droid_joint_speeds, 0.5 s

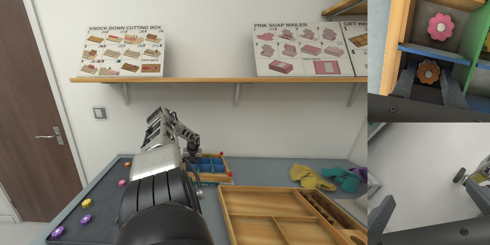R joints 145 53 -123 120 -51 115 -169, 272 -289 341, -32 -34 -88, -73 68 0, 110. L joints 12 100 -61 65 -63 46 38, 223 730 40, 4 17 -98, 97 -24 -1, 38. Torso joints 480. Base. Head 80 18. Camera 56 92 538, 17 94 -31, 98 -17 0

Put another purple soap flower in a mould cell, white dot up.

[0.00, 0.00, 0.00, 0.00, 0.00, 0.00, 0.00, 0.00, 0.01, 0.05, 0.00, 0.04, 0.02, 0.02, 0.00, 0.66, 0.000, 0.000, 0.000, 0.000, 0.00, 0.00]
